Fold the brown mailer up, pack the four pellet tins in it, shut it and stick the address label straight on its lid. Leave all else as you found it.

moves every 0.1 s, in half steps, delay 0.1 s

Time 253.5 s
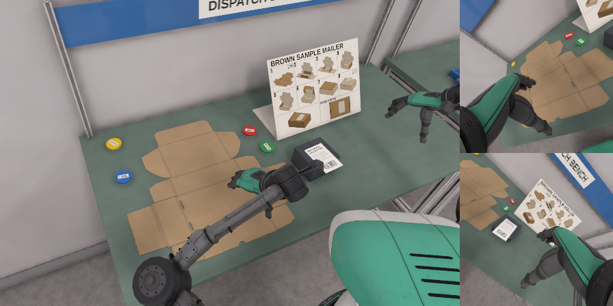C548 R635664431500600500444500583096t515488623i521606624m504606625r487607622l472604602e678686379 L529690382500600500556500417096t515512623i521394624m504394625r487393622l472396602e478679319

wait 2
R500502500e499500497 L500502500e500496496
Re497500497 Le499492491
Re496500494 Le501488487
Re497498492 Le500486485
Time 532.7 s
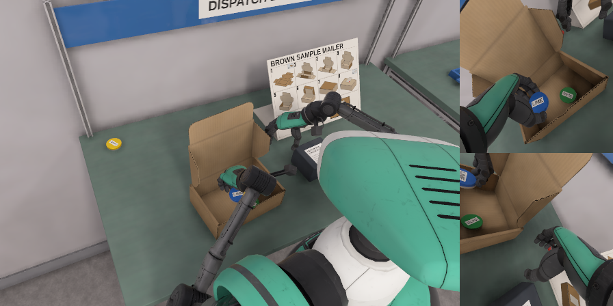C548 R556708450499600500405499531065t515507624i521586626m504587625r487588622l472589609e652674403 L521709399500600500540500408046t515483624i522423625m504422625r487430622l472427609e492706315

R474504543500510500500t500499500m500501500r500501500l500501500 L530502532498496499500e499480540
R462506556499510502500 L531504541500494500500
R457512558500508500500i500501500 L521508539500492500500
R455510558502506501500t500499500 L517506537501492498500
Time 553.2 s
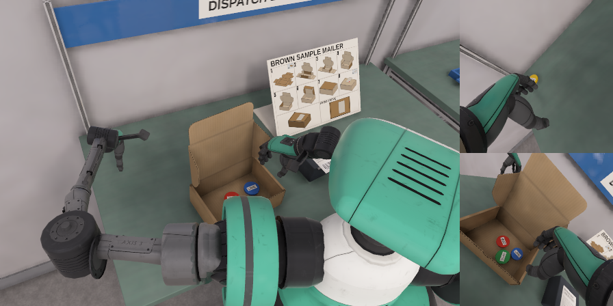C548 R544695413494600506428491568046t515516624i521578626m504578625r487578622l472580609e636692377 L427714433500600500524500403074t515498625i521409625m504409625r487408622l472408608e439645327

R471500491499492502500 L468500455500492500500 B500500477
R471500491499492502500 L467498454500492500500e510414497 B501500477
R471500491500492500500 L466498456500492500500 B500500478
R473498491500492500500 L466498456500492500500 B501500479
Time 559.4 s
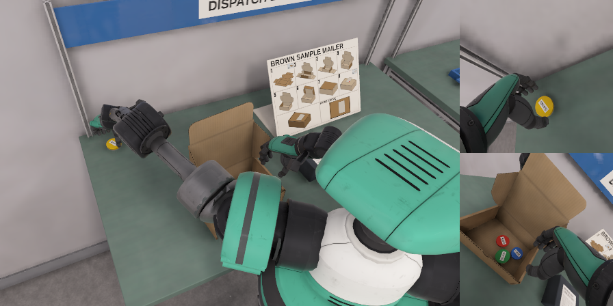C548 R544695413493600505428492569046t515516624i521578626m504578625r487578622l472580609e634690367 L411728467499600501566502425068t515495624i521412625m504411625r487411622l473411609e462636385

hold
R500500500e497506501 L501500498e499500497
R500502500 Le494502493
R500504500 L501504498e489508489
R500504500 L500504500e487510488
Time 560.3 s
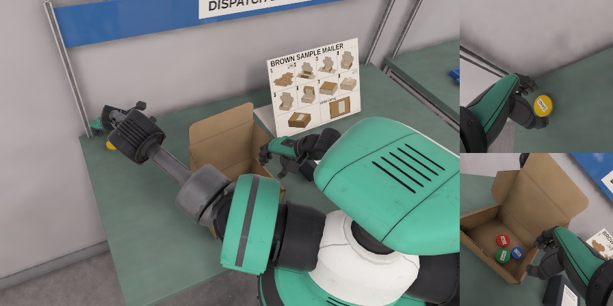C548 R544697413493600505428492569046t515516624i521578626m504578625r487578622l472580609e633694367 L411730467499600501566502425068t515495624i521412625m504411625r487411622l473411609e459639382

R500508500 L500510500e493516491
R499508502 L500508500e492514488
R500508500e495512496 L500506500
R501510498 L501510498e495514491
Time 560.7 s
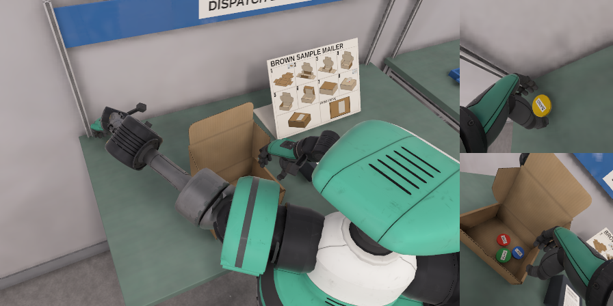C548 R544699414493600505428492569046t515516624i521578626m504578625r487578622l472580609e633696367 L410732467499600501566502425068t515495624i521412625m504411625r487411622l473411609e457642380

R501508498 L502508501
R500506500 L500508500e496512494
R500506500 L500504500
R500506500e496512499 L501506498e495508496
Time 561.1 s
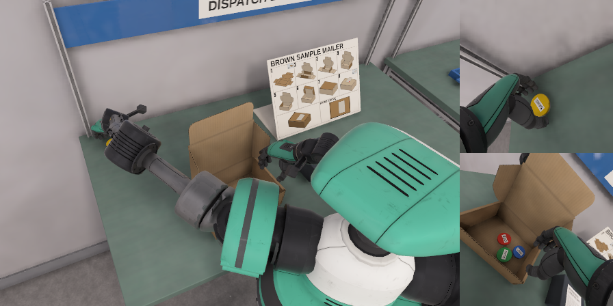C548 R544701413493600505428492569046t515516624i521578626m504578625r487578622l472580609e632698367 L411734466499600501566501425068t515495624i521412625m504411625r487411622l473411609e456645379

hold
R501502498 L500502500
hold
hold
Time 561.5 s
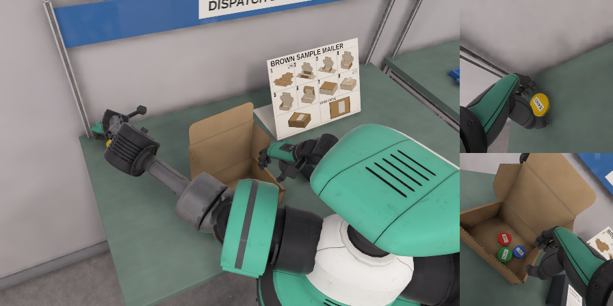C548 R544701413493600505428491569046t515516624i521578626m504578625r487578622l472580609e632699366 L411734467499600501566501425068t515495624i521412625m504411625r487411622l473411609e456646379

hold
L499500497t500495500i500505500m500505500r500505500l500503500
Lt500489500i500511500m500511500r500510500l500508500
Lt500488500i500512500m500512500r500512500l499509500
L498500499t500499500i500501500m499500500r500506500l499503499
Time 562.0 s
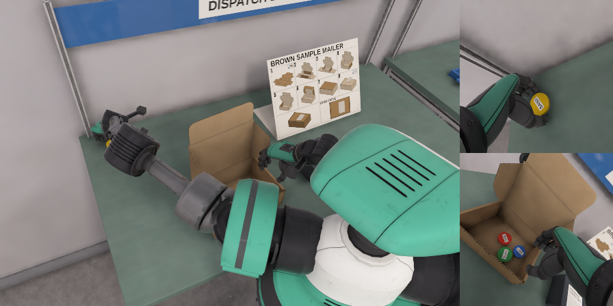C548 R544702413493600505428492569046t515516624i521578626m504578625r487578622l472580609e632699366 L410735466499600501566502425051t515486624i521421625m504420625r487419622l473420610e456646379

Lt500493500i500503500m499500500r500505500l499502499
Lt501482497i500508499m500502499
Lt502471494i500516498m500508499l500503500
hold
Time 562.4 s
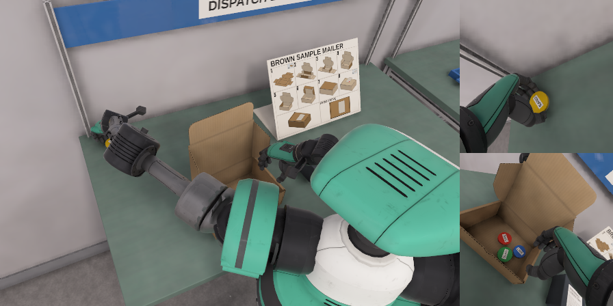C548 R544702413493600505428492569046t515516624i521578626m504578625r487578622l472580609e632699366 L410735466499600501566501425047t515482624i522420625m504420625r487424622l472422609e456646379

Lt503473494i499519497m500509499r500503500l500503500
Lt503474493i499520496m501510498l500503500
Lr500503500
Lt502476494i499518497m501508498
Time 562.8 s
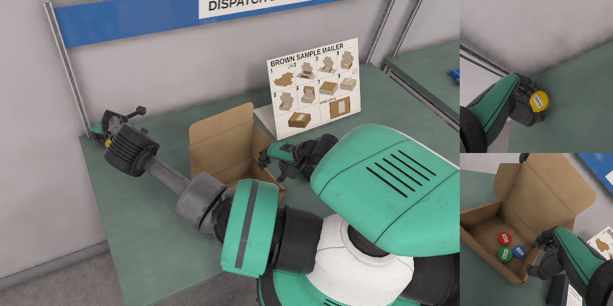C548 R544702413493600505428492569046t515516624i521578626m504578625r487578622l472580609e632699366 L410735466499600501566502425046t515481624i522421625m504421625r487427622l472425610e456646379

Lt502478495i499517497m500508499
Lt502479496i498516498m500507499
L503500499t502480496i498515498
Lt502482496m500506499
Li499514498
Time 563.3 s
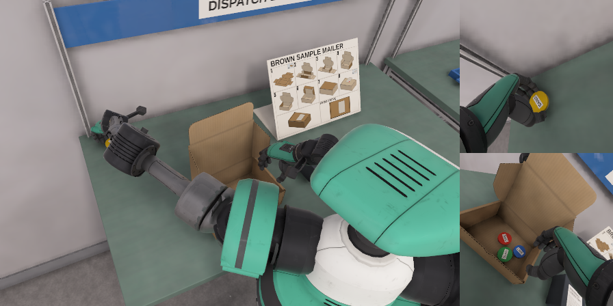C548 R544702413493600505428492569046t515516624i521578626m504578625r487578622l472580609e632699366 L410735466499600501566502425046t515482624i521421626m504421625r487428622l472425610e456646379

Lt502483497
hold
Lt502482497
L501496498
L501490496
L504484495
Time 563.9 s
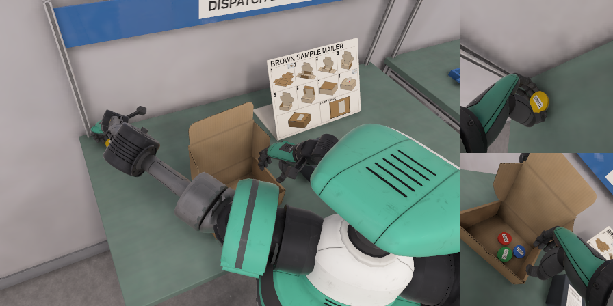C548 R544702413493600505428492569046t515516624i521578626m504578625r487578622l472580609e632699366 L410734466499600501566502425046t515482624i521421626m503422625r487428622l472425610e456645378

L505482493
L503482493
L502482494
L505478487500502500500
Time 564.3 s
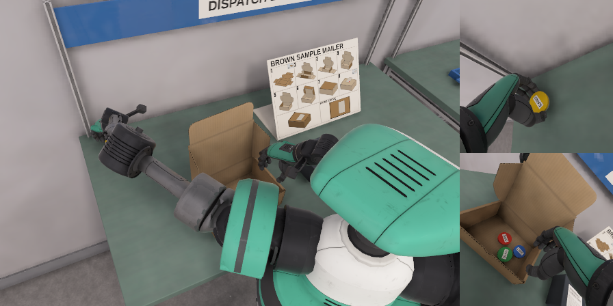C548 R544702413493600505428492569046t515516624i521578626m504578625r487578622l472580609e632699366 L411731465499600501566502425046t515482624i521421626m503422625r487428622l472425610e454643376

L509470473500506500500
L510466465500510500500e461510424
L522474468498512499500e460556413
L524476473500512500500e467610409
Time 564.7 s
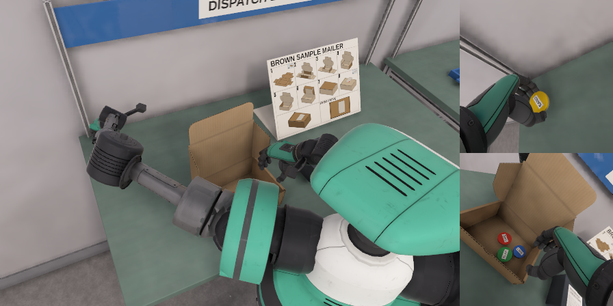C548 R544701413493600505428492569046t515516624i521578626m504578625r487578622l472580609e632699366 L412725460499600501563502422046t515482624i521421626m503422625r487428622l472425610e447646362

L516470470500512500500
L512464464500512500500
L517470447500512500500t500482496
L527474438500512500500
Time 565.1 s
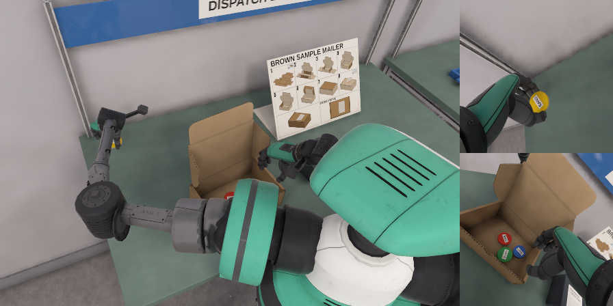C548 R544702413493600505428492569046t515516624i521578626m504578625r487578622l472580609e632699366 L417719453499600502556502417046t516482624i521421626m503422625r487428622l472425610e445669346

L530478430498512499500
L530478430498512499500
L529478432498512499500
L531480433498512499500t502481497m501506499
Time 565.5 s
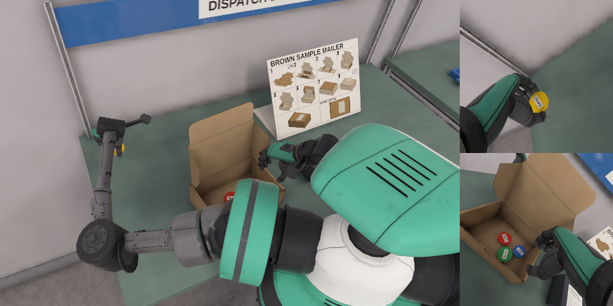C548 R544702413493600505428492569046t515516624i521578626m504578625r487578622l472580609e632699366 L423714440499600503549503413046t514482624i521421626m503422625r487428622l472425610e448679332

L533480434498512499500
L534480432498512499500
L536482431498512499500
L539488429498510499500e523514438
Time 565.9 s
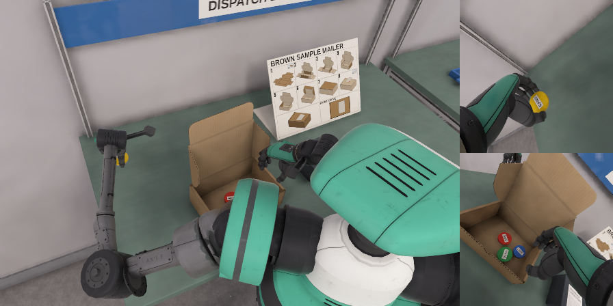C548 R544702413493600505428492569046t515516624i521578626m504578625r487578622l472580609e632699366 L430710426499600503541503409046t515482624i521421626m504422625r487428622l472425610e453685320

L539492429498508499500
L537494429498506499500t502482497i500513498m501505499
L537492429498506499500
L536492432498506499500
